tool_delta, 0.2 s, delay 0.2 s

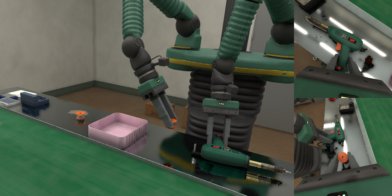R 91 280 685, 50 83 -24, -42 -2 -91, 35. L 250 354 688, -6 92 -39, -99 -1 14, 38. Camera 373, 2 29 96, 100 -5 0

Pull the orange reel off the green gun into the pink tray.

R453499468496500507465 L500500500500500500490
